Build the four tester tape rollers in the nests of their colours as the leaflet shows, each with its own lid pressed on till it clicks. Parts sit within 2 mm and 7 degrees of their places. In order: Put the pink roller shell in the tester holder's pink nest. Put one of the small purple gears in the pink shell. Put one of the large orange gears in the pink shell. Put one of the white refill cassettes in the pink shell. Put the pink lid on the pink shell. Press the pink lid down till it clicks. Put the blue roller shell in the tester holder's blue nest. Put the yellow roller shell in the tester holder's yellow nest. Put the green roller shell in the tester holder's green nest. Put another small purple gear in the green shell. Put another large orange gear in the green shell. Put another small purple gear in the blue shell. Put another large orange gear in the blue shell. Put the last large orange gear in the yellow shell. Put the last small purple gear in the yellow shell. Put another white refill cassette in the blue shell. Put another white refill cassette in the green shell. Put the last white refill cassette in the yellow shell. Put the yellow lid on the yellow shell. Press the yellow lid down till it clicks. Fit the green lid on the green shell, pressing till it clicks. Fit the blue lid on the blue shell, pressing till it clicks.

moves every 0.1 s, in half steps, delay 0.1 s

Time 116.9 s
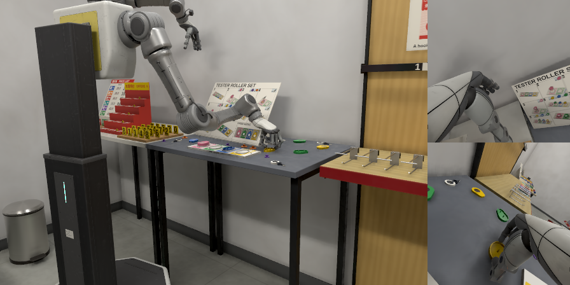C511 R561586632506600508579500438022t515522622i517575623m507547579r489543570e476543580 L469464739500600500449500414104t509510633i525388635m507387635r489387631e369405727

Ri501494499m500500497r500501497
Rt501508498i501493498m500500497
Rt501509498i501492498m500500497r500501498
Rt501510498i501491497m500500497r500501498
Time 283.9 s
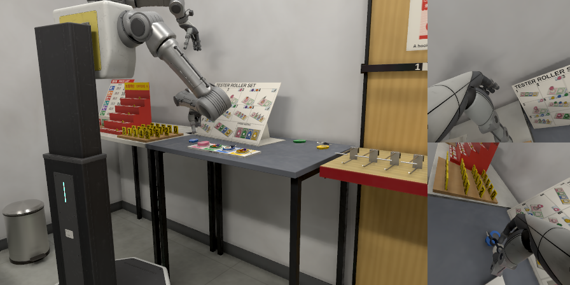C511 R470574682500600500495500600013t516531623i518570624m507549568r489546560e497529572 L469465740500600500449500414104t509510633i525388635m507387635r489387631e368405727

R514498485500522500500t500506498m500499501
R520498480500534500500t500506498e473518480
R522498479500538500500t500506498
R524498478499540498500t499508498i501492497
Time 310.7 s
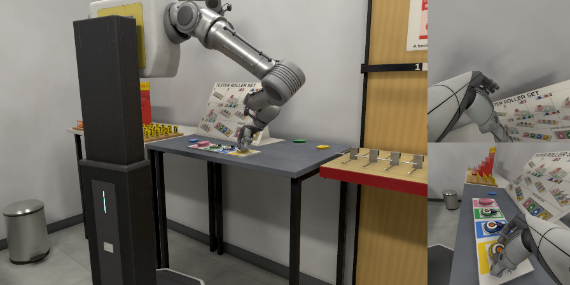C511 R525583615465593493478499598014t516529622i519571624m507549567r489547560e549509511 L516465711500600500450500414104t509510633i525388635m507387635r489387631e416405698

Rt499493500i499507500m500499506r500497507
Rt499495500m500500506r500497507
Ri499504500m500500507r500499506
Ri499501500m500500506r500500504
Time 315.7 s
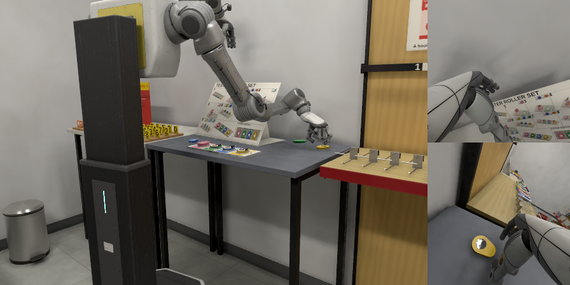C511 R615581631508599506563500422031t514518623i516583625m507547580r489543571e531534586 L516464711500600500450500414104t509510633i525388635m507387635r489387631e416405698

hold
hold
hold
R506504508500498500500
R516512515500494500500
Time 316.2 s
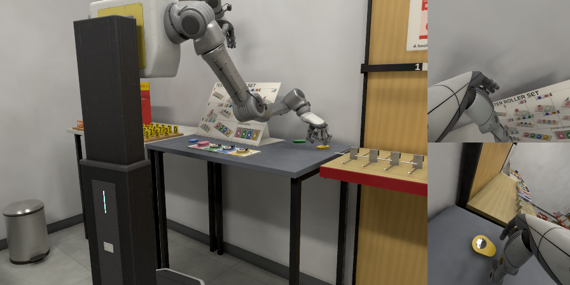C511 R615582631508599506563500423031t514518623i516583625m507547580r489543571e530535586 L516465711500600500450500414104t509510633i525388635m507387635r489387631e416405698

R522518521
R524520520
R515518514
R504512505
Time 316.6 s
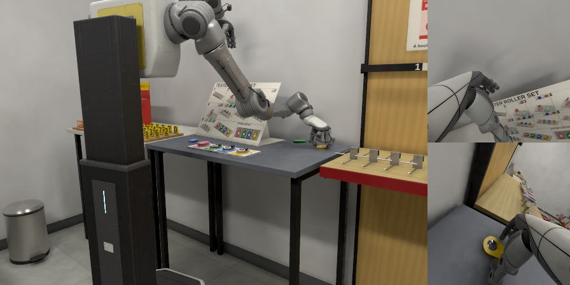C511 R620586636508600506565500424031t514518623i516583625m507547580r489543571e534531590 L516465711500600500450500414104t509510633i525388635m507387635r489387631e416405698

R497506500
R496502498
hold
hold
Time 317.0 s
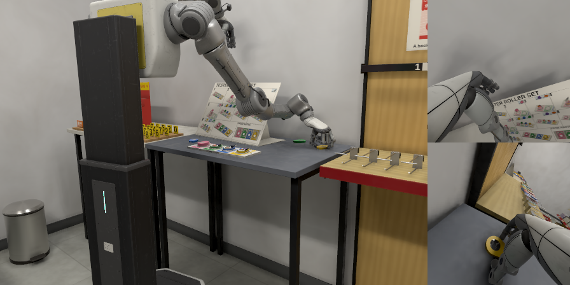C511 R620588636508599507565500424031t514518623i516583624m507547580r489543571e534530592 L516464711500600500450500414104t509510633i525388635m507387635r489387631e416405698

hold
Rt500503499i500497499
Rt501505499i501495499
hold
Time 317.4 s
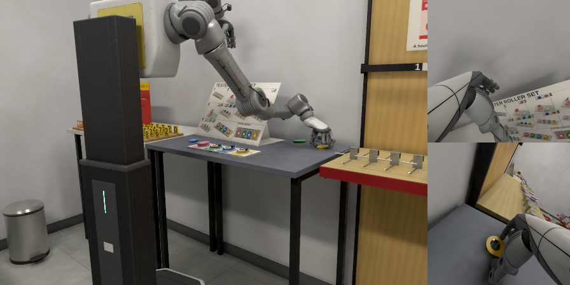C511 R620588636508599506565500424029t515519622i516582624m507547580r489543571e534530592 L516465711500600500450500414104t509510633i525388635m507387635r489387631e416405698

Ri501495500
Ri500496500
Ri500496500
Ri500499500
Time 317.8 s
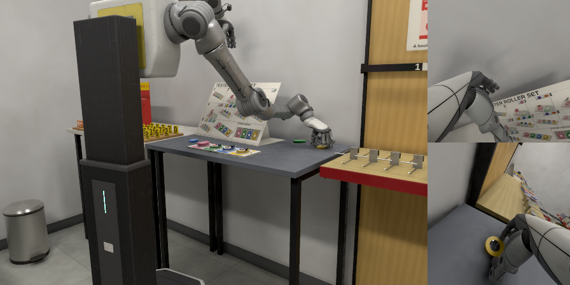C511 R620588636508599507565500424024t515522622i517577623m507547580r489543571e534530592 L516465711500600500450500414104t509510633i525388635m507387635r489387631e416405698

R497498500t500505499i501496499m500500498r500500498
R497494500t500508499i501493498m500500496r500500497
R497486500t500508499r500500497
R497476500t500507499i501493498m500500497r500500497
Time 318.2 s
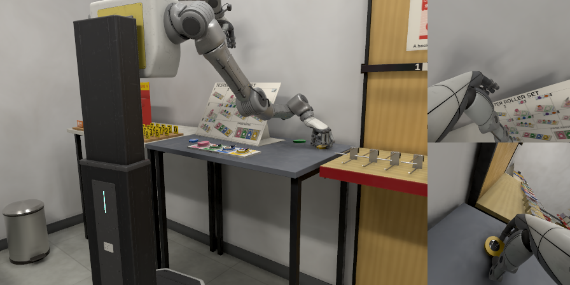C511 R620588636508599507565500424022t515524622i517576623m507547577r489544569e534530592 L516465711500600500450500414104t509510633i525388635m507387635r489387631e416405698

R496470498t500504499i501495499m500500497r500500497
R496468498t500503500i501496500m500500497r500500497
R497472500t500503500m500500497r500501497
R499480498i500496499m500501497
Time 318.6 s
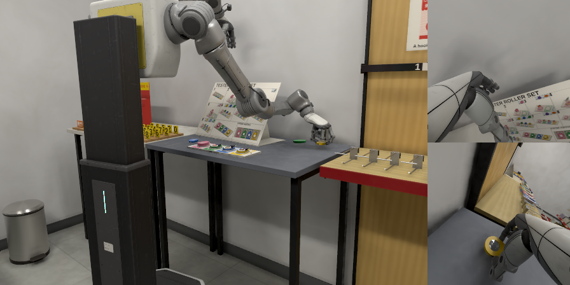C511 R620582636508599507565500424022t515524622i518576624m507547573r489544565e534530591 L516464711500600500450500414104t509510633i525388635m507387635r489387631e416405698

R499488498t500504499r500501499
R497494500
hold
hold
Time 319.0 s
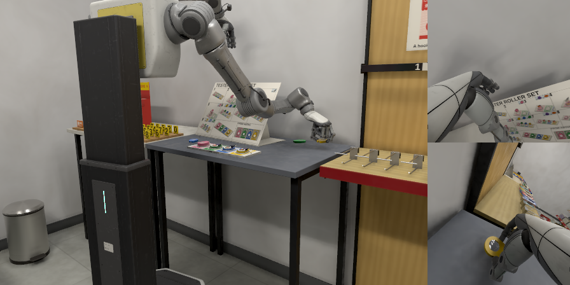C511 R620581636508599507565500424023t515523622i517576623m507548571r489545563e534530591 L516465711500600500450500414104t509510633i525388635m507387635r489387631e416405698

hold
hold
R496496498
hold
hold
R497496500
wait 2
R496492498
R496486498500498500500
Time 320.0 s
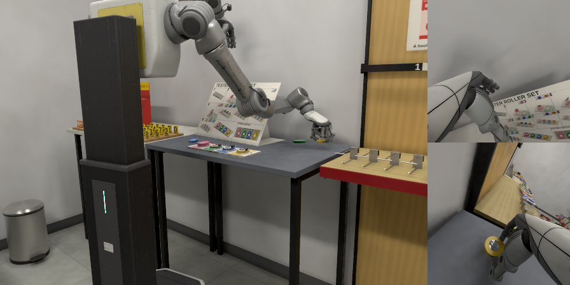C511 R620581636508599507565500424023t515523622i517576623m507548571r489545563e534530591 L516465711500600500450500414104t509510633i525388635m507387635r489387631e416405698

R496480498500494500500
R494476495500488500500
R489476491500476500500t500503500i500496500m500499501
R486480488500464500500t500503500e497520448
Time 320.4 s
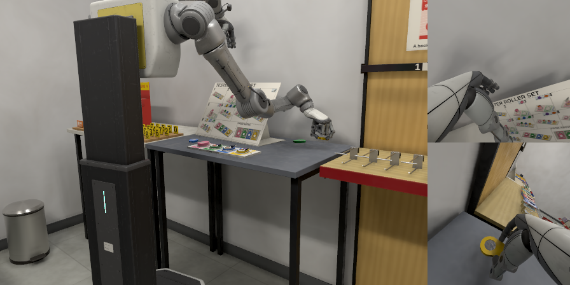C511 R619577635507599507570500428020t516525622i517574623m507548571r489545563e534531589 L516465711500600500450500414104t509510633i525388635m507387635r489387631e416405698

R485486486500456500500e498522435
R484488485500452500500t500505499i501496498m500500499r500501499
R481490484500450500500t500506499i501495498m500501498r500501498
R481492484501448502500t500507499i501494498
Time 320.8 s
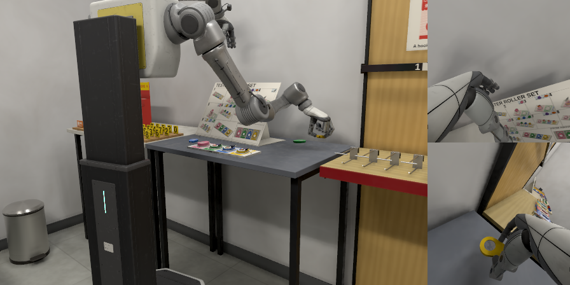C511 R616574633505600509589500454019t516525622i518573623m507547571r489545563e533536576 L516464711500600500450500414104t509510633i525388635m507387635r489387631e416405698

R484492485501448502500t500507498i501493498m500501498r499501498
R484490485503448500500t500508498
R484490485502450499500t500508498e509496427
R481490484502450499500t500509498i501491497m500500499
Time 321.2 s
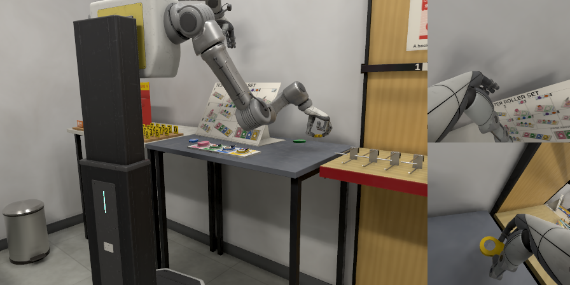C511 R613573630501599510599500489019t516526622i518573623m507549569r489547561e532539561 L516465711500600500450500414104t509510633i525388635m507387635r489387631e416405698

R481490484501448502500t500509499
R483490483501448502500
R481490487501448502500
R475490489503448500500t500509498
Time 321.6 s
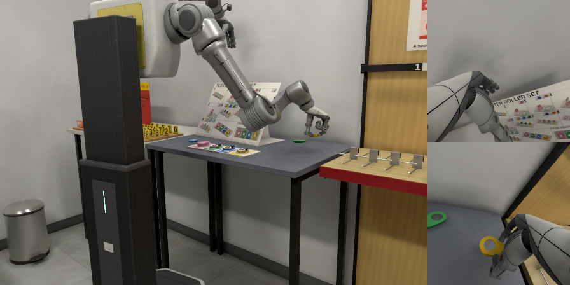C511 R610572627498600509597500525018t516526622i518573623m507549568r488547561e534536546 L516464711500600500450500414104t509510633i525388635m507387635r489387631e416405698

R459490495503446500500
R441492501501442502500
R419494511501440502500
R404494517501438502500
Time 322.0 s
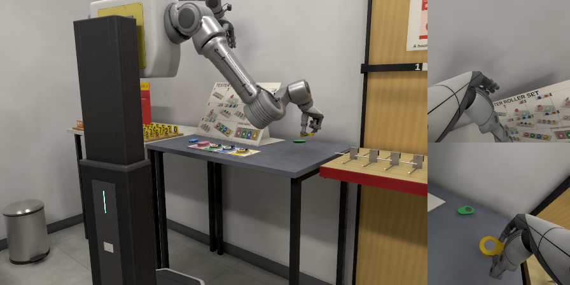C511 R600570626494600508579500561018t516527622i518573623m507549568r488547561e537532533 L516464711500600500450500414104t509510633i525388635m507387635r489387631e416405698

R395494522501436502500
R392494521501434502500
R394494520500436503500
R397496518500436503500
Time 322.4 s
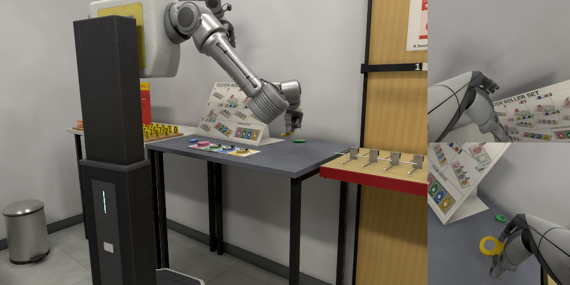C511 R579570631492600504544500590018t516527622i518573623m507549568r488547561e540526524 L516464711500600500450500414104t509510633i525388635m507387635r489387631e416405698

R402498511501438504500
R408502500501440504500
R417504488500444503500
R425506478501446502500
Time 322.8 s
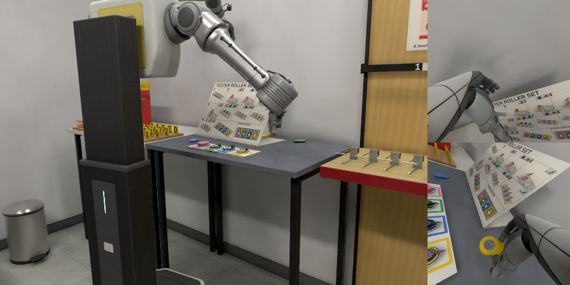C511 R559570632491600500502500600018t516527622i518573623m507549568r488547561e546519521 L516465711500600500450500414104t509510633i525388635m507387635r489387631e416405698

R430508472501446502500
R432510468500446503500
R432510468500448503500t500509498i501492498
R432510470500448503500t500509498
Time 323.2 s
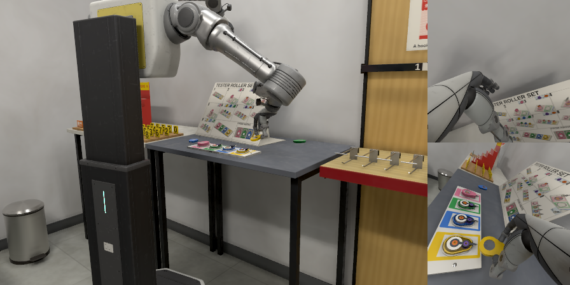C511 R545572626491600497465500594018t516527622i518573623m507549568r488547561e552511518 L516464711500600500450500414104t509510633i525388635m507387635r489387631e416405698

R433510472498448501500t500509498
R436510472498450501500t500508498
R445514475498458501500t500508498
R460518482498468501500t500508498
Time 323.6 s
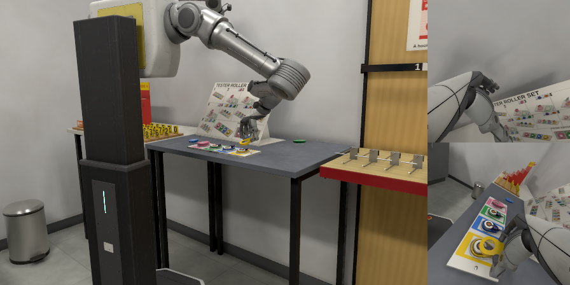C511 R532575620493600494434500575018t516527622i517573623m507549568r488547561e555507520 L516465711500600500450500414104t509510633i525388635m507387635r489387631e416405698

R475522489498480501500t500508498
R485522493498490501500t500507498
R493518497t500504499i501495499
R497512500t500503499i501496499m500500501r501500501
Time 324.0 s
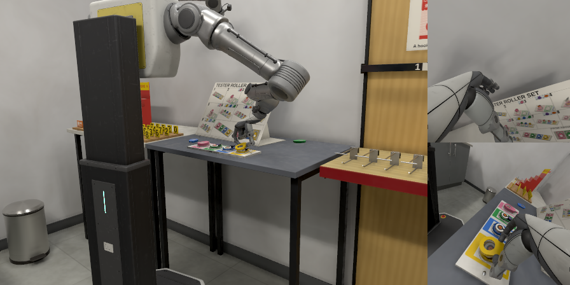C511 R527580617493599492425500566018t516527622i517573623m507549568r488547561e556508522 L516465711500600500450500414104t509510633i525388635m507387635r489387631e416405698

Rt500503499m500499502r501499502
Rt500504499
Rm500500502
hold
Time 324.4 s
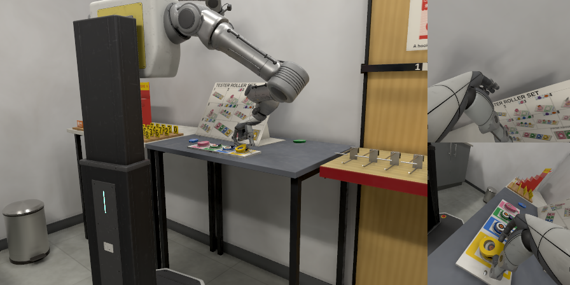C511 R528581617493599492425500566018t516526622i518573624m507548570r489546562e555509523 L516465711500600500450500414104t509510633i525388635m507387635r489387631e416405698

hold
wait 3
R497500500
hold
hold
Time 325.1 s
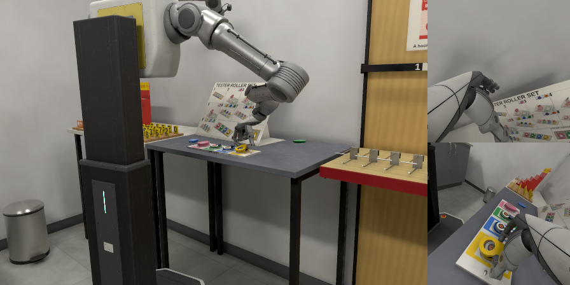C511 R528581617493599492425500566019t516526622i518573624m507548571r489546562e555509523 L516465711500600500450500414104t509510633i525388635m507387635r489387631e416405698

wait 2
R500498500
R501500502
R502500503500502500500
R501502504
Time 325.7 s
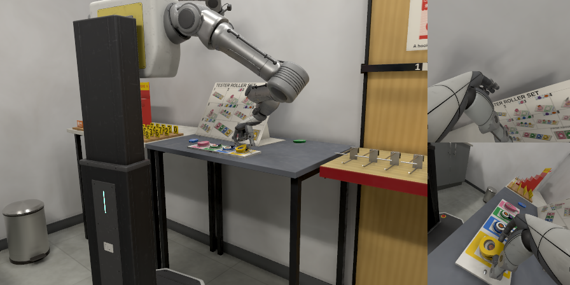C511 R528581618493599492425500566019t516526622i518573624m507548571r489546562e555509523 L516465711500600500450500414104t509510633i525388635m507387635r489387631e416405698

R501502504
R502502503
hold
R498500501
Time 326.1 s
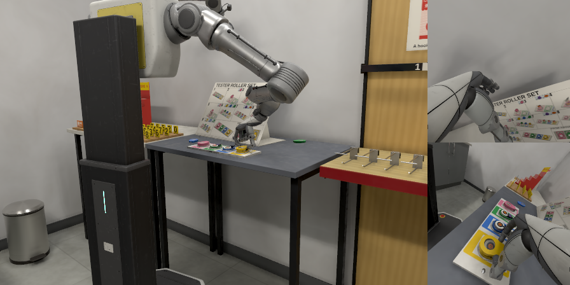C511 R529582619493599492426500567019t516526622i518573624m507548571r489546562e555510524 L516465711500600500450500414104t509510633i525388635m507387635r489387631e416405698

hold
R497500500
hold
hold
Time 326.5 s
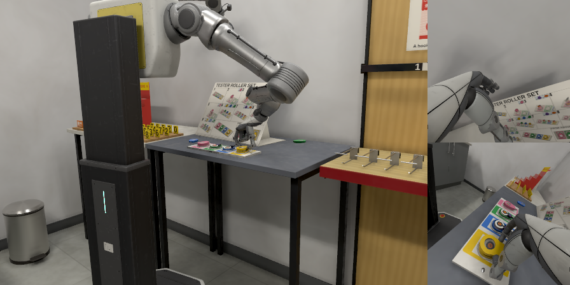C511 R529582619493599492426500567019t516526622i518573624m507548571r489546562e555510524 L516465711500600500450500414104t509510633i525388635m507387635r489387631e416405698

R500500500500502500500
hold
R498502501502502499500
Rr500500501
R497504500
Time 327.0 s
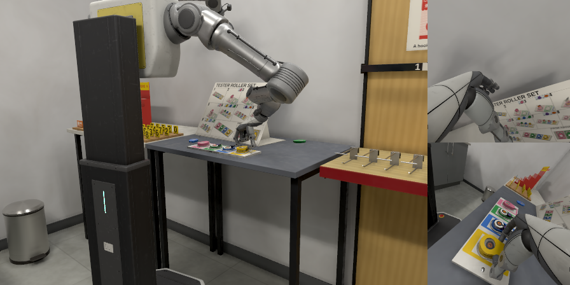C511 R529583619493599492426500568019t516526622i518573624m507548571r489546562e555510524 L516464711500600500450500414104t509510633i525388635m507387635r489387631e416405698

R497504500
R497504500
Rt501505500i500495499
R497502500498492501500m500500499r500500499
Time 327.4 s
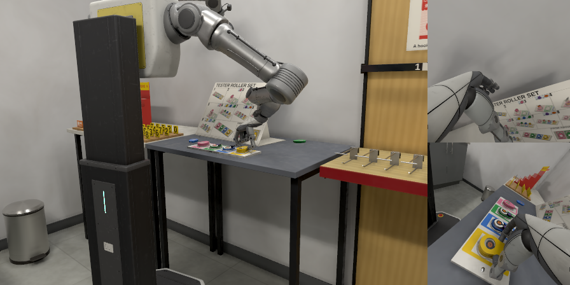C511 R529583619493599493427500568018t516526621i518573623m507548571r489546563e555511524 L516464711500600500450500414104t509510633i525388635m507387635r489387631e416405698

R496502501498486501500t501506500i501494498m500500498r500501498
R496502501498484501500t501507499i501493497
R496502501498490501500t501508498i501492497m500500498r500501498
R499502498498508501500t501509499
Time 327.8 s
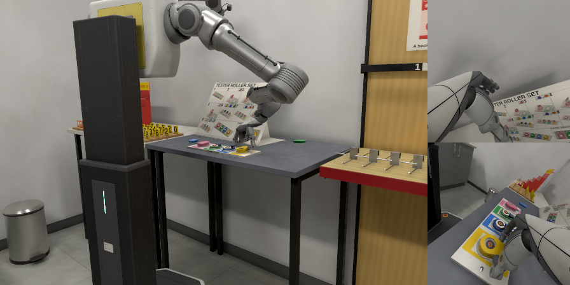C511 R529583620493599491422500562018t516526622i518573623m507548569r489546562e556510527 L516465711500600500450500414104t509510633i525388635m507387635r489387631e416405698

R501502494498526501500
R503502493498530501500
R501502494498524501500
R499502498500508500500
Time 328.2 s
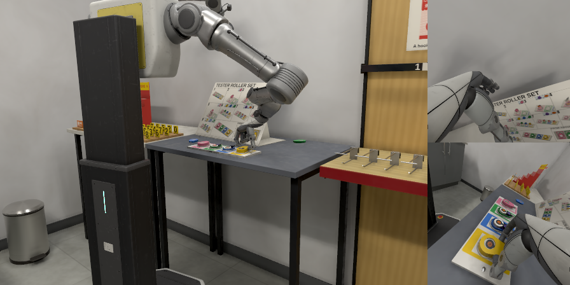C511 R530583619491599491430500571018t516527622i518573623m507548568r489547560e555511524 L516465711500600500450500414104t509510633i525388635m507387635r489387631e416405698

R496502501500494500500
R496502501498486501500
R496500501498486501500
hold
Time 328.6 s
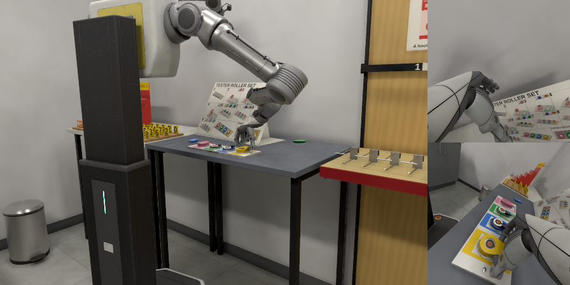C511 R530584619491599491429500571017t516527622i518573623m507548568r489547560e555511524 L516464711500600500450500414104t509510633i525388635m507387635r489387631e416405698

R497502500500496500500
hold
hold
hold
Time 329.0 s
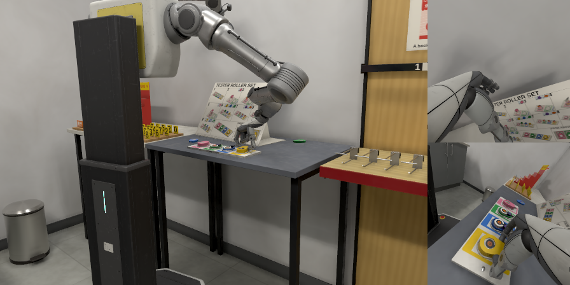C511 R530584619491599490427500568017t516527622i518573623m507548568r489547560e556510525 L516464711500600500450500414104t509510633i525388635m507387635r489387631e416405698

hold
R496500498t501505499i501495499
R496498498t500501500i500499500
Rt500499500i500501500
hold
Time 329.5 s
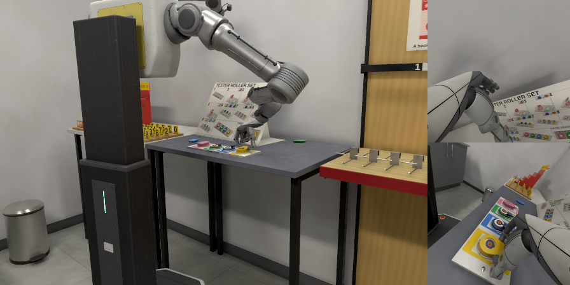C511 R529583619491599490427500568019t516526622i518574623m507548568r489547560e556510525 L516465711500600500450500414104t509510633i525388635m507387635r489387631e416405698

R496496498t500499500i500501500
R496494498t500499500
R494492495502500499500t499496500i499503500
R490492493503500498500t499493500i499508500m500499505r500498504
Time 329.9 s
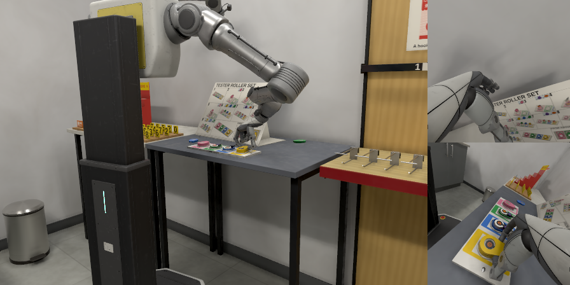C511 R529583619491599490427500568021t515524622i517575623m507548568r489547560e556510525 L516465711500600500450500414104t509510633i525388635m507387635r489387631e416405698

R487492489505500496500i499507501m500498507r500499506
R486494488505502496500m500498508r500499506
R489496488502502496500m500500507r500499506
R493496493502500496500
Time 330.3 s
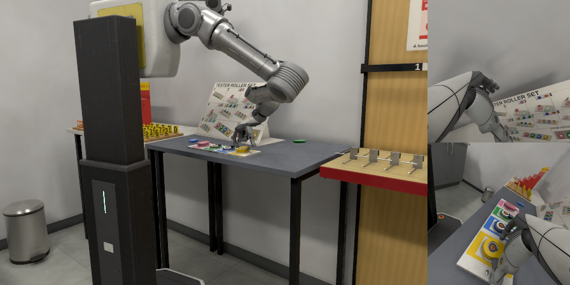C511 R527582617493599493427500568030t514518622i516583624m507546576r489545567e555509522 L516464711500600500450500414104t509510633i525388635m507387635r489387631e416405698

Rt500500501r500499503
R496500498m499500501r500499502
hold
Rm500500501
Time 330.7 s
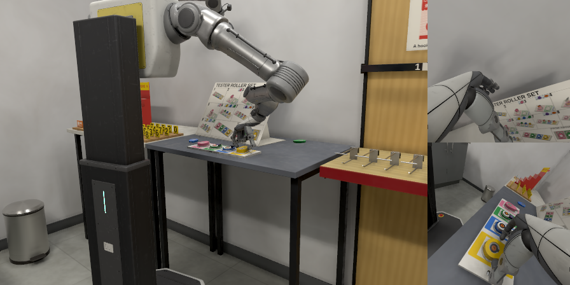C511 R527582616494600493427500568031t514518623i516583624m507547579r489544571e554509521 L516465711500600500450500414104t509510633i525388635m507387635r489387631e416405698

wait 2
Rt501503499i501497499
Rt501505499i501496499
hold
Ri500496501
Ri500496501
